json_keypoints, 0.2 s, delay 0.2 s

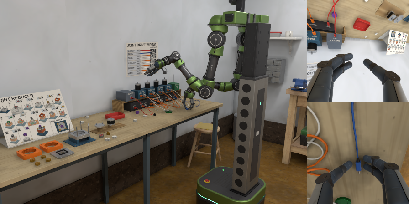R 416 71 837, 0 6 -100, -100 -3 0, 25, tips 0 -21 145, 12 20 146, -12 20 146. L 493 497 1170, 69 41 -60, -33 91 24, 24, tips 0 22 145, 12 -20 146, -12 -20 146. Base. Camera -923 1961 1443, 66 -71 -24, -73 -68 0
{"right": {"points": [416.6, 64.8, 956.9, 438.5, 72.0, 837.1, 393.9, 70.8, 837.2], "thumb": [0.0, -21.5, 145.3], "index": [11.5, 20.3, 146.3], "middle": [-11.5, 20.1, 146.3]}, "left": {"points": [409.7, 447.5, 1242.0, 485.1, 516.7, 1175.7, 500.0, 476.3, 1165.2], "thumb": [0.0, 21.6, 145.4], "index": [11.5, -19.6, 146.3], "middle": [-11.5, -20.1, 146.3]}, "base": [0.0, 0.0, 0.000]}

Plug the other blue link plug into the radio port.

{"right": {"points": [416.4, 64.4, 954.9, 433.9, 71.7, 835.1, 398.2, 70.6, 835.2], "thumb": [0.0, -16.4, 145.3], "index": [11.5, 16.3, 146.1], "middle": [-11.5, 16.1, 146.3]}, "left": {"points": [409.8, 447.5, 1241.8, 485.3, 516.8, 1175.5, 500.1, 476.4, 1165.0], "thumb": [0.0, 21.9, 145.8], "index": [11.5, -19.5, 146.4], "middle": [-11.5, -20.5, 146.7]}, "base": [0.0, -0.2, 0.000]}
